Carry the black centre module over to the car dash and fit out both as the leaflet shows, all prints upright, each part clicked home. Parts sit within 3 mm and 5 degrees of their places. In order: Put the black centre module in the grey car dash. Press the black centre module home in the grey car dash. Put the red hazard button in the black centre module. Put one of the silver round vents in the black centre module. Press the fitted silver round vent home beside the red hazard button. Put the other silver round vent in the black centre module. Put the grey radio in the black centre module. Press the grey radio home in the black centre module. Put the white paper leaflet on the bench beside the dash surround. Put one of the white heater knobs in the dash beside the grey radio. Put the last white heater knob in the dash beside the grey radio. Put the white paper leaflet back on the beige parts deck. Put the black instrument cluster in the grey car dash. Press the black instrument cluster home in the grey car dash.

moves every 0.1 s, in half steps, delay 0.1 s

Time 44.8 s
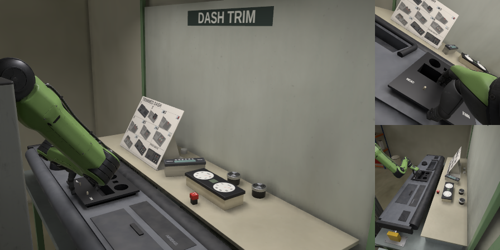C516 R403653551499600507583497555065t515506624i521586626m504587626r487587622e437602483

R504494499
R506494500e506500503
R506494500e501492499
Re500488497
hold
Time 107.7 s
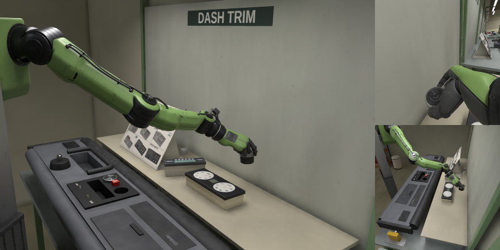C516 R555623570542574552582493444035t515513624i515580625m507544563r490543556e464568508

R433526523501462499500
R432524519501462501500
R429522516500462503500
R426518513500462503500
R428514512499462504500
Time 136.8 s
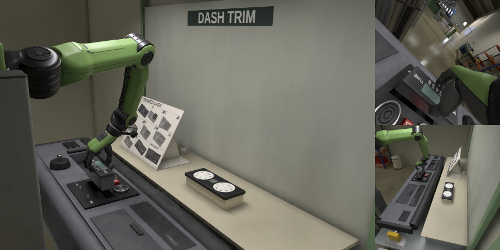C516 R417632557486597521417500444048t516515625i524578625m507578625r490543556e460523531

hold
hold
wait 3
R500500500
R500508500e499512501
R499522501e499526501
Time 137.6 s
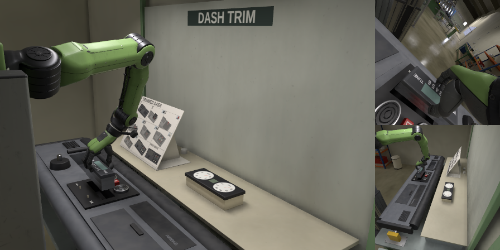C516 R417633557486597521417500444048t516515625i524578625m507578625r490543556e460524531

R499532501e499536501
R499528501e499532501
R497514500e499518501
Re499506501
hold
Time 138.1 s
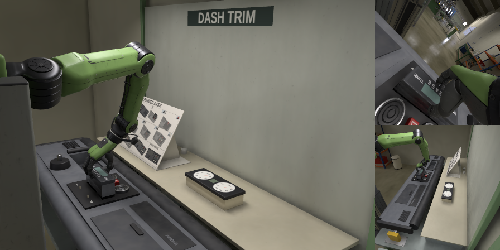C516 R417639558486597521417500444048t516515625i524578625m507578625r490543556e459530532

hold
hold
R500500500
hold
hold
R499500499
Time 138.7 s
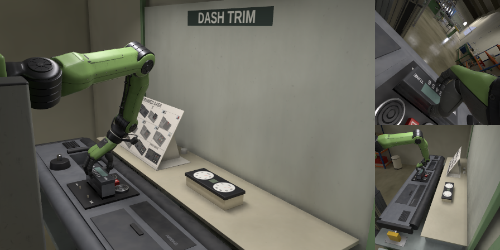C516 R417639558486597521417500445048t516515625i524578625m507578625r490543556e460530531

R499502499e499506501
R499504501e499508501
R499504501m499484495e499508501
R499502501e499506501
R499502499e499506501
R499504499e499508501
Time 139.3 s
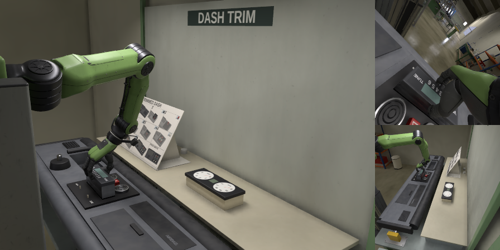C516 R417640558486597521417500444048t516515625i524578625m506578625r490543556e460531531

R499506499e499510501
R500508500e499510501
R500508500e499510501
R497508500e499510501
R497508500e499512501
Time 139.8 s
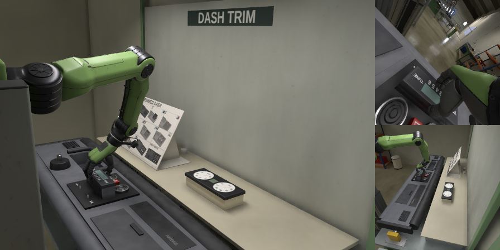C516 R417643558486597521417500444048t516515625i524578625m506578625r490543556e460534531

R497508500e499510501
R500508500e499510501
R500508500e499510501
R499508499e499512501
R499508499e499512501
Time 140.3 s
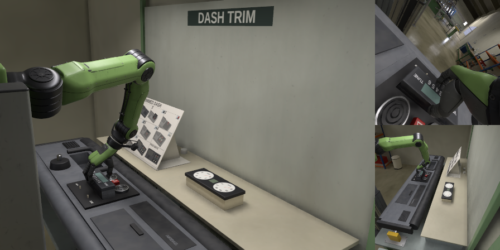C516 R417645558486597521417500444048t516515625i524578625m506578625r490543556e459536532

R497508500e499512501
R499508501e499512501
R500508500e499512501
R499508499e499510501
R499508499e499510501
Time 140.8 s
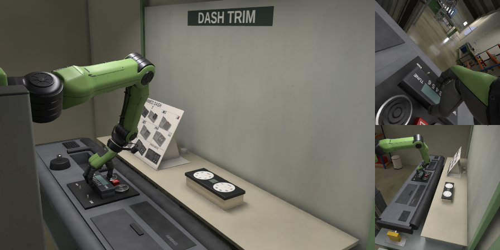C516 R417648558486597521417500444048t516515625i524578625m506578625r490543556e459539532

R499506499e499510501
R499506501e499508501
R499504501e499508501
R499504499e499508501
R499504499e499506501
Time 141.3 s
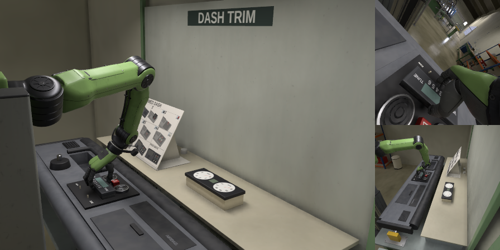C516 R417650558486597521417500444048t516515625i524578625m506578625r490543556e459541532

R499504499e499506501
Re499506501
R500500500
R500500500
Re499504501
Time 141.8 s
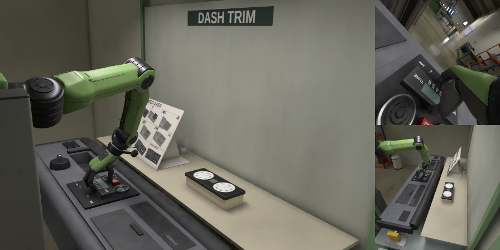C516 R417651558486597521417500444048t516515625i524578625m506578625r490543556e460542531

R497500500t501533491i499484497
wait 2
R499500499t501528493i499486498m499486496
Rt500512499i499494500m500494499
Rt500499500i500501500m500501500
R499500501t500498500i500502500m500502500
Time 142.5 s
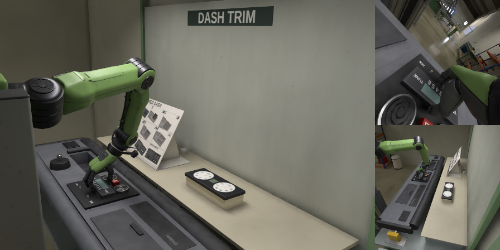C516 R417652557487597521417501445049t516514625i524579626m506579625r490543556e460542531

Rt500498500i500503500m500503500
Rt500497500i500504500m500504500
Rt499495500i500504500m500504500r500499504
Rt499497500i500502500m500502500r500499505
Rr500499505
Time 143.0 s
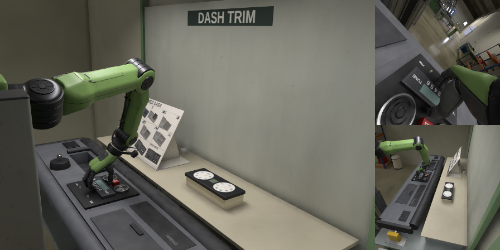C516 R417652558486597521417500444060t516509625i524584626m506584625r490542558e459543532

R500492500497498503500t500501500i499500500r500499505
R501482501493498504500r500499505
R500480503491498506500r500499504
R499484501494498506500
R500492500
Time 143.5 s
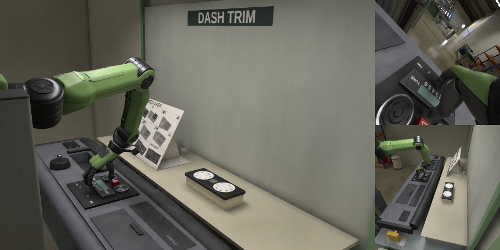C516 R417649558483597516418495443060t515509625i523584626m506584625r490541565e460542531

hold
hold
hold
Rt500501500i500498500m500497500
Rt500510500i500490500m500489500
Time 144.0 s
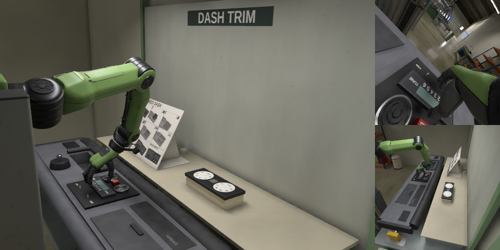C516 R417648558482597516418494443060t515509625i523584626m506584625r490540566e460542531

Rt500511500i500489500m500488500
Rt500511500i500488500m500488500
Rt500510500i500494500m500495500
Rt500504500i500494500m500496500
Rt500504500
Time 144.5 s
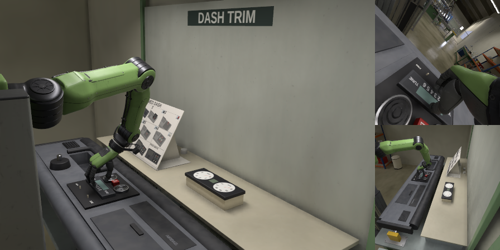C516 R417648558482597516418494443030t515524625i523569626m506569625r490540566e460542531

Rt500505499i500495499m500496499
Rt500502500i500499500m500499500
R500502500i500501500
R500506500501500499500
R499510499503500497500
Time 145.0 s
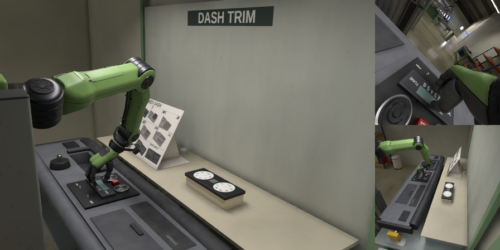C516 R417648558482597516418495443026t515527625i523567626m506567625r490540566e460542531

R499510499504502496500
R500512497504502496500
R501516499503500497500
R501502504500500500500t500501499
Rt500502499i501502501
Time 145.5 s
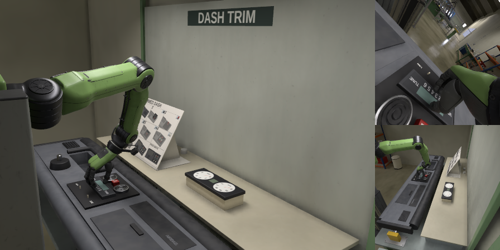C516 R416649557485597519417498444027t515524625i523565625m506567625r490540566e459542532

R500502503
hold
hold
hold
Ri500502500
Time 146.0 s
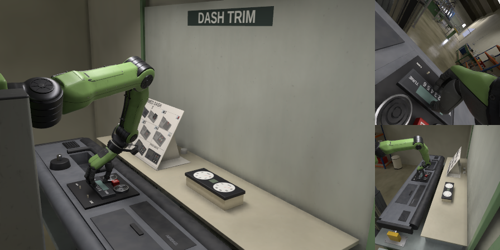C516 R416649558485597519417498444025t515527624i524566625m506567625r490540566e459541532

R501494501
R500480500e500480500
R500464500e500466500
R499458499e500460500
R499466499i500499500e500466500
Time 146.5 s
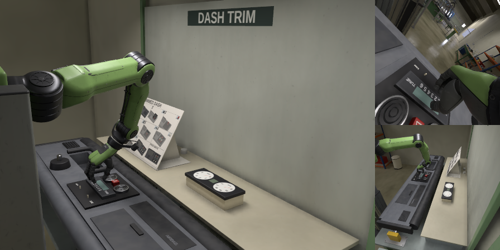C516 R416643558484597519417498444026t515527624i524568625m506567625r490540566e459535532

R499482499e500482500
hold
R501500501
hold
hold
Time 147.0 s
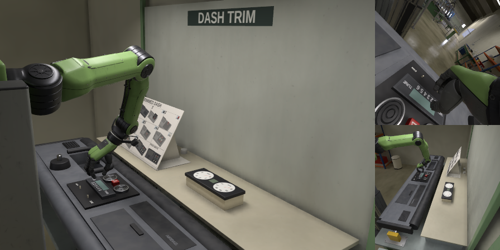C516 R417641558484597519417498444025t515527624i524567625m506567625r490540566e459533532

hold
Rt500497501i500504501m500502500r500500501
Rt499487503i500515503m500510502r500498510
Rt500475502i499529502m499520503r499505533
Rt500470499i498530499m498526502r497536552
Rt501474496i497522496m498527498r499563543
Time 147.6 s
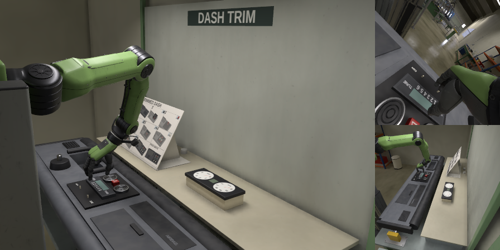C516 R417640558484597519417498444072t515503626i523595627m506587628r489546602e459533532

Rr498560520
Rt500493498m499511497r498532502
Rr499512498
hold
Rm500501500
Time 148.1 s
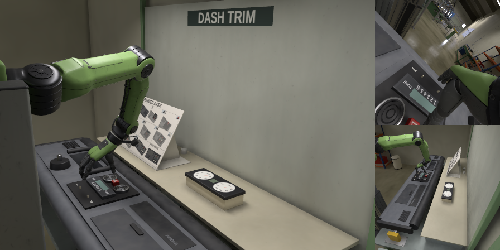C516 R416640558484597519417498444096t515488623i521605624m504606625r487605622e459533532

hold
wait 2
R494498503504506501500t500513501i500488501m500491500r500491500
R487498510510514504500t500516501i500485501m500487500r500487500
R481496515514520506500t500514500i500487500m500488500r500487500
R480494519518524507500t500512500i500489500m500488500r500487500
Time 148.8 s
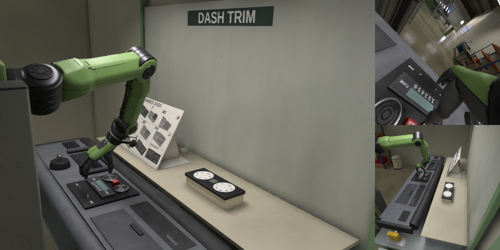C516 R414640560484595526413499451075t515503624i521591625m504595625r487594621e463534529

R477494522521528507500t500507500i500495500m500488500r500489500
R476492521521532507500t500505500i500495500m500495500r500495500
R476490521520532509500m500496500r500497500
R477488519518532507500t500508500i500496500m500499500
R480486519517534509500t500501500i500499500m500498500
